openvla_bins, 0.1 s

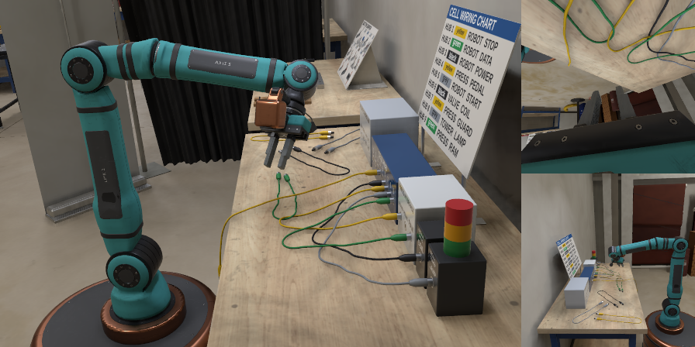R 35 -26 1309, -29 93 -23, 83 13 -54, 28. Base. Camera 608, -8 -93 -37

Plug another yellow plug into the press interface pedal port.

121 132 131 130 140 133 66 128 128 128
